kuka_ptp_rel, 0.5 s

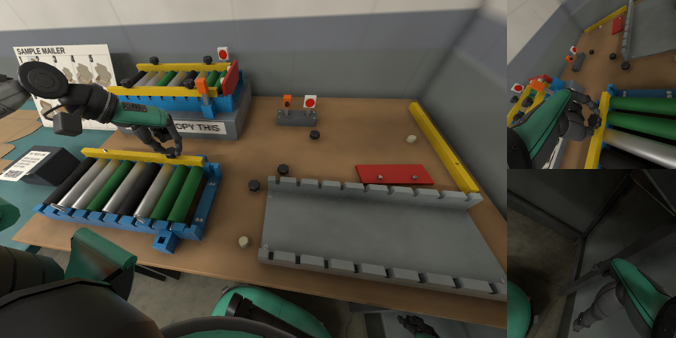R joints -50 12 11 125 19 -30 -3, 224 -289 603, 0 0 -100, 100 0 0, 96, tips 15 -12 123, 21 106 124, 4 106 125, -13 107 122, -28 104 102. L joints 101 118 -87 132 108 -60 -26, 347 371 944, 0 0 -100, -81 59 0, 4, tips 1 -34 124, 29 -62 125, 7 -44 70, -10 -41 63, -21 -40 57. Torso joints 206. Base. Head 24 42. Camera 148 34 1248, 56 30 -77, 40 -91 -7

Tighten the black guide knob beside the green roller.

R: PTP_REL {A1 -0.04, A2 0.03, A3 0.01, A4 -0.01, A5 0.05, A6 0.06, A7 0.00}
L: PTP_REL {A1 0.01, A2 0.06, A3 0.03, A4 0.08, A5 0.00, A6 -0.01, A7 0.02}
L: GRIP(17.7)
L: SET_thumb({thumb_x 7.9, thumb_y 16.3, thumb_z 0.9})
L: SET_index({index_x -7.0, index_y -15.0, index_z 1.5})
